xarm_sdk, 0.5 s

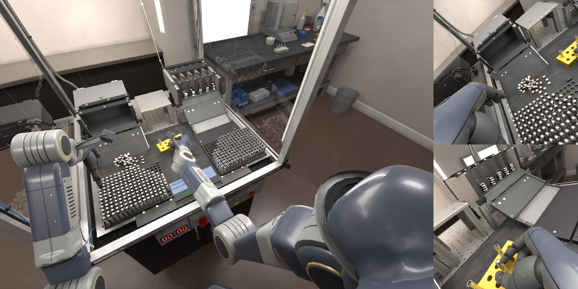R 733 -155 38, 78 39 -49, 42 -91 -5, 4, tips 15 33 125, 16 61 126, 7 44 68, -10 41 60, -22 41 55. L 582 114 190, 0 0 -100, -100 0 0, 96, tips 15 12 123, 21 -106 124, 4 -106 125, -13 -107 122, -28 -104 102. Camera 105 -39 658, 60 -33 -73, -48 -88 0
right.set_servo_cartesian([732.8, -155.0, 38.2, -174.7, -60.5, 20.1])
right.set_gripper_position(40)
right.move_thumb(15.1, 33.2, 124.5)
right.move_index(16.4, 61.0, 126.0)
right.move_middle(6.6, 44.3, 67.9)
right.move_ring(-10.0, 41.2, 60.2)
right.move_little(-21.7, 40.8, 54.6)
left.set_servo_cartesian([581.8, 113.9, 189.7, 179.9, 0.0, -90.0])
left.set_gripper_position(850)
left.move_thumb(15.0, 12.0, 123.1)
left.move_index(21.1, -105.7, 124.2)
left.move_middle(4.0, -106.2, 125.3)
left.move_ring(-12.6, -106.9, 121.5)
left.move_little(-28.2, -104.4, 102.2)

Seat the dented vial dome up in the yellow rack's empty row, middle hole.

right.set_servo_cartesian([732.9, -155.0, 38.6, -174.7, -60.6, 20.2])
right.set_gripper_position(118)
right.move_thumb(15.1, 27.1, 124.5)
right.move_index(15.4, 67.2, 125.9)
right.move_middle(6.6, 44.3, 72.8)
right.move_ring(-9.9, 40.0, 65.2)
right.move_little(-21.1, 39.3, 59.1)
left.set_servo_cartesian([581.9, 114.0, 189.7, 179.9, 0.0, -90.0])
